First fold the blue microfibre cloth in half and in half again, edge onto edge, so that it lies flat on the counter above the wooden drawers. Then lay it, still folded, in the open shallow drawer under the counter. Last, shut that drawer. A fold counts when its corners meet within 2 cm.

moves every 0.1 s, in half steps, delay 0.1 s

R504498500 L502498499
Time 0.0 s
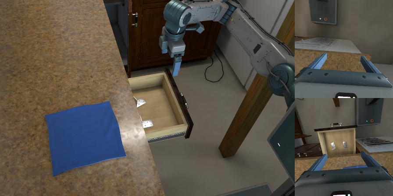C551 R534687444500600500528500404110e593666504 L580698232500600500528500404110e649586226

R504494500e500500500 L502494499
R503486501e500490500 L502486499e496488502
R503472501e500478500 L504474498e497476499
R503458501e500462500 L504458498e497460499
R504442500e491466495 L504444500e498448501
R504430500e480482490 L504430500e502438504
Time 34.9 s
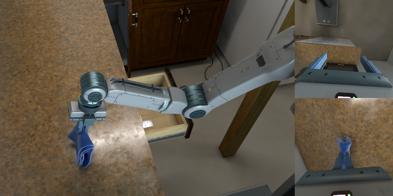C551 R461708382476597494594525524009e556691405 L580653232500600500528500404110e650540226

R571496623497542493500
R576496634497546493500
R578494638496548491500
R580494637496550491500
R580494637496550491500
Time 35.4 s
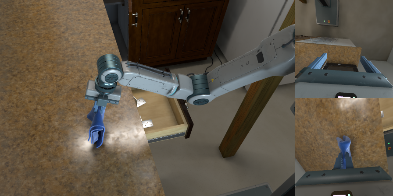C551 R473708404478598498598522498009e563696425 L580653232500600500528500404110e650540226

R580496637497550493500
R580496637497550493500
R580494637497548493500
R582494636496548491500
R582494636497548490500
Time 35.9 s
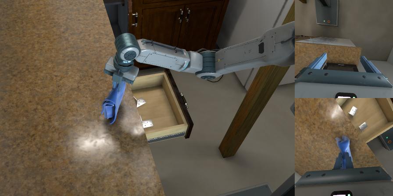C551 R488708430483599502592517466009e575692455 L580653232500600500528500404110e650540226

R582494636496550491500
R579494635496550491500
R574502631495550489500
R567510623496548487500
R559520618494548483500
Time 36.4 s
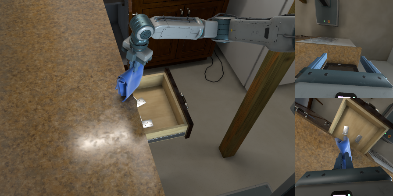C551 R502708457490599504578511438009e591672486 L580653232500600500528500404110e650540226

R553528614493548481500
R548532612492548479500
R545534611492548479500
R545536611492548479500
R542538613493546481500
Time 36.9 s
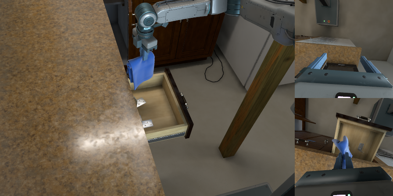C551 R512714479503600501555499417009e598651500 L580653232500600500528500404110e649540226

R534544617493540486500
R522552623492532493500
R512564621492524497500
R505574611490518503500
R505590580487514504500
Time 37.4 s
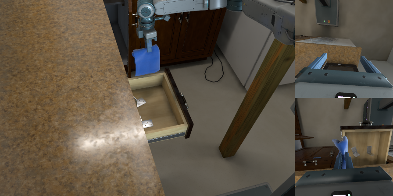C551 R517723502511599493532490406009e599649500 L580653232500600500528500404110e649540226

R509604542482508504500
R513596500473506500500
R516576468464502495500
R517552447456502492500
R518538436453502490500
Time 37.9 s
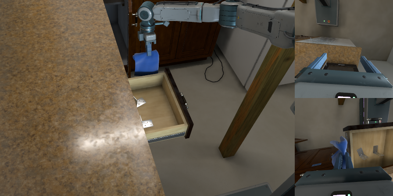C551 R518741511510597478526476406009e595664493 L580653233500600500528500404110e649540226

R521534428456502488500
R522536422463502487500
R525544414476500487500
R529554408489500487500
R530560406509498491500
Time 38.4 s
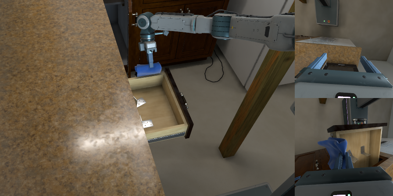C551 R522749498517587454522451416009e590673485 L580653232500600500528500404110e649540226

R530564406525498497500
R529564408538496504500
R528564411545496509500
R527558414548496512500
R524554417549496514500
